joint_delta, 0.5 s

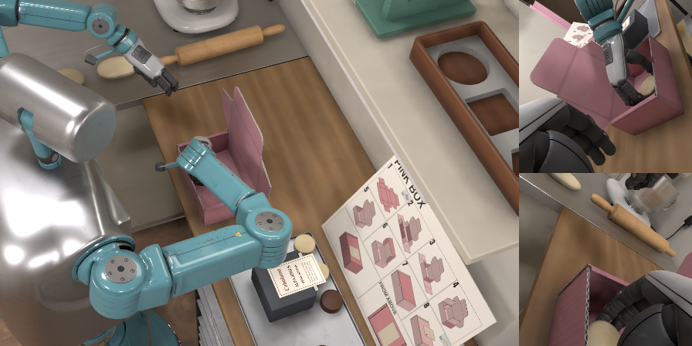R joints 82 12 -103 104 43 -55 58, 398 90 955, 1 0 -100, 64 77 0, 45, tips 15 14 124, 21 74 125, 4 75 126. L joints 68 88 -72 123 107 -38 -50, 409 291 1061, 30 -6 -95, -35 92 -17, 36, tips 15 -21 124, 21 -72 125, 4 -72 125. Torso joints 381. Base. Camera -64 -740 2353, 35 44 -83, 83 -55 6

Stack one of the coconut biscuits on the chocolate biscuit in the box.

R497500499498495501501501t500499500i500501500m500501500 L500500500500500500500501t500500500i500499500m500500500 B500500500
